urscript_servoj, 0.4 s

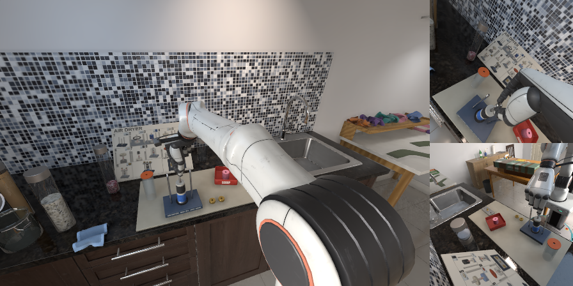R joints -10 3 94 -7 55 -29, 637 147 191, 0 -1 -100, 94 35 -1, 3, tips 21 48 176, 23 81 178, 9 64 89, -14 61 80, -31 59 73. Torso joints 430. Camera 30 136 618, 86 -20 -46, -23 -97 0
servoj([-0.1770, 0.0439, 1.6478, -0.1151, 0.9571, -0.5035])
rq_move(250)
set_thumb([0.021, 0.048, 0.176])
set_index([0.023, 0.081, 0.178])
set_middle([0.009, 0.064, 0.089])
set_ring([-0.014, 0.061, 0.080])
set_little([-0.031, 0.059, 0.073])
set_torso([0.430])

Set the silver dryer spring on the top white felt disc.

servoj([-0.1707, 0.0434, 1.6771, -0.0802, 0.9232, -0.5217])
rq_move(255)
set_thumb([0.022, 0.058, 0.174])
set_index([0.024, 0.072, 0.175])
set_middle([0.009, 0.063, 0.089])
set_little([-0.030, 0.058, 0.073])
